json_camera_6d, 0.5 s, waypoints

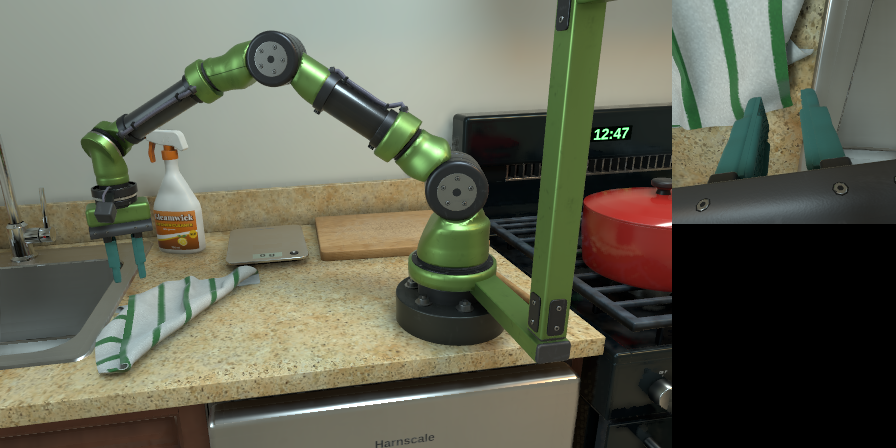R -355 81 865, 4 95 31, -92 16 -37, 28. Camera 394, -4 -95 -31
{"arm": {"position": [-0.355, 0.081, 0.865], "rotation": [0.401, 0.273, -0.875, -0.916, 0.157, -0.370], "gripper": 0.028}}

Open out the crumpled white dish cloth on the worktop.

{"arm": {"position": [-0.354, 0.122, 0.880], "rotation": [0.397, 0.270, -0.877, -0.917, 0.155, -0.367], "gripper": 0.028}}
